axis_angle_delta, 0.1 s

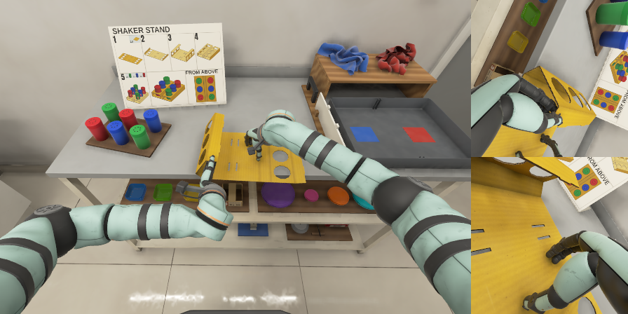R 631 -61 834, 1 0 -100, 92 40 1, 60, tips 13 3 104, 18 76 105, 4 75 105. L 529 66 906, 96 -15 24, -28 -32 91, 0, tips 13 -36 104, 17 -45 105, 3 -44 104. Base. Head 0 42. Camera 139 0 1369, 65 0 -76, 0 -100 0

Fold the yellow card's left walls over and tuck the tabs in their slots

right position: -0.1 -0.1 -0.8; rotation: -0.26 0.95 -0.15 0.8; gripper: 4.5; thumb: 0.1 0.3 0.0; index: 0.0 0.0 0.0; middle: 0.0 -0.5 0.0
left position: 0.0 0.0 -0.6; rotation: 1.00 -0.08 0.00 12.5; thumb: 0.6 -3.8 -2.7; index: -0.1 2.4 -1.5; middle: 0.1 1.2 -0.7
